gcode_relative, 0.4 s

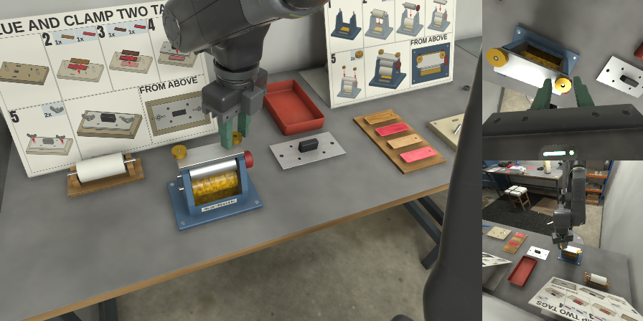R 544 -107 132, 0 0 -100, 13 -99 0, 35. Base. Camera 210 187 535, 50 -47 -72, -66 -75 2

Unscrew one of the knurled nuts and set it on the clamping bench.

G91 G1 X0.0 Y0.5 Z-0.8 A0.0 B0.0 C0.0 S0.2
